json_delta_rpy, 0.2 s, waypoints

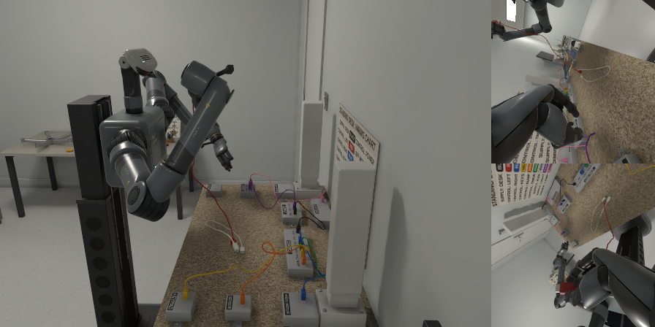R 337 -177 629, -17 95 25, 8 26 -96, 6, tips 15 29 123, 25 58 125, 6 45 64, -14 43 56. L 371 320 179, 55 -11 -83, -2 99 -15, 10, tips 17 -28 124, 25 -65 125, 6 -44 75, -13 -40 66. Base. Camera 497 -1399 808, -3 94 -34, 100 3 0

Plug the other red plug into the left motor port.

{"right": {"position": {"x": -33.8, "y": -1.7, "z": -8.7}, "rotation": {"roll": -0.1, "pitch": 0.0, "yaw": 1.7}, "grip": 0.00, "thumb": {"thumb_x": 4.7, "thumb_y": 19.6, "thumb_z": -6.0}, "index": {"index_x": -1.5, "index_y": -19.2, "index_z": -8.3}, "middle": {"middle_x": 0.0, "middle_y": 0.1, "middle_z": 0.0}, "ring": {"ring_x": 0.1, "ring_y": -0.1, "ring_z": 0.2}}, "left": {"position": {"x": -0.1, "y": 0.0, "z": 0.0}, "thumb": {"thumb_x": 0.2, "thumb_y": -0.3, "thumb_z": -0.7}, "index": {"index_x": -0.1, "index_y": -0.4, "index_z": 0.1}, "middle": {"middle_x": 0.0, "middle_y": 0.1, "middle_z": -0.6}, "ring": {"ring_x": -0.2, "ring_y": -0.1, "ring_z": -0.6}}}
